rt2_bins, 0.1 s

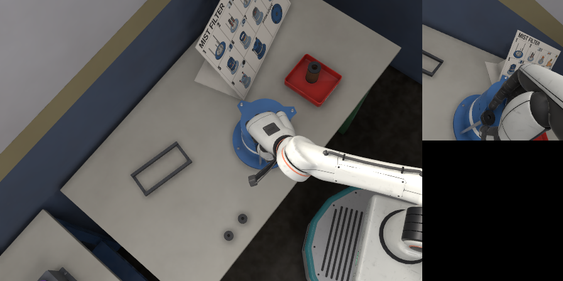R 562 -86 1053, 1 0 -100, 69 -73 0, 19, tips 21 38 176, 22 95 178, 9 62 104, -14 57 93, -31 57 82. Camera 474 298 2308, 18 -27 -95, -95 -29 -9

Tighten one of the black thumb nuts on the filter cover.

0 128 128 128 128 128 128 220 128 128 128 128 128 128 128 128 128 128 128 128 128 128 128
